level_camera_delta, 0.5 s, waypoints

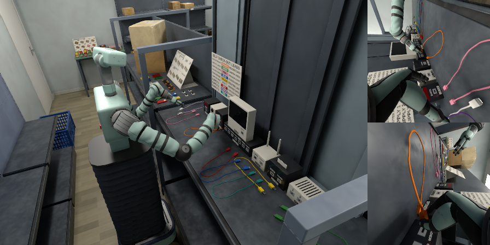R 175 827 1213, 56 80 23, -37 0 93, 5, tips 13 27 105, 13 51 106, 5 38 53. L -90 763 1470, 49 72 50, -72 0 69, 81, tips 13 10 103, 18 -89 104, 3 -90 105. Base. Camera 882, -4 53 85, 100 7 0

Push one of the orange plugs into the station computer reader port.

R516509506500500502495t501510497i501491497m500500500 L500500500500500500500 B500500500
